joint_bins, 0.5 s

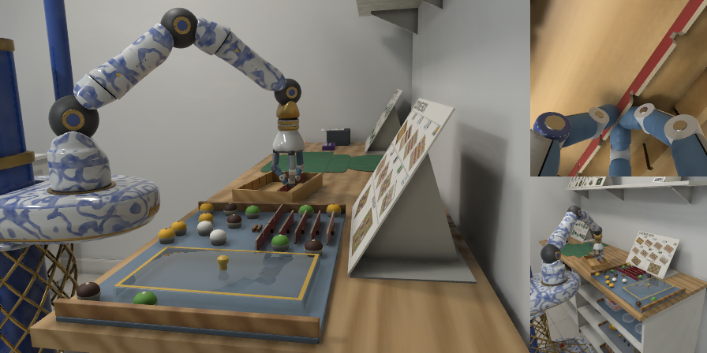R joints -30 46 -2 82 3 53 38, 535 267 35, -1 1 -100, 98 -20 -1, 0, tips 0 -8 145, 5 5 144, -5 5 143. Torso joints 505. Base. Camera 729 -1019 307, -20 96 -19, 98 19 -4

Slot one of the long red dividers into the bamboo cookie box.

128 130 128 128 128 126 128 42 128 128 128 128 128 128 128 128 128 128 128 128 128
